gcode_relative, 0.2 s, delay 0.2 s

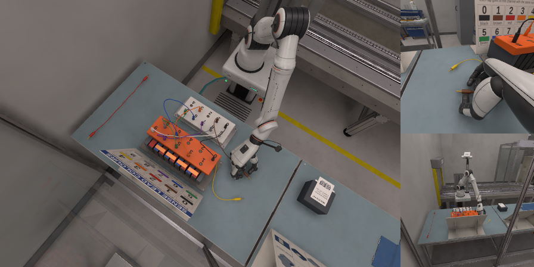R 629 300 0, 30 44 -84, 83 -56 0, 15, tips 24 40 155, 24 92 157, 9 62 106, -14 57 94, -30 56 85. Base. Camera 943 160 1113, -32 -14 -94, -53 85 5

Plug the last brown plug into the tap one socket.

G91 G1 X0.0 Y0.0 Z0.0 A0.0 B0.0 C0.0 S6.2
M100 (index) 0.7 -2.5 -0.9
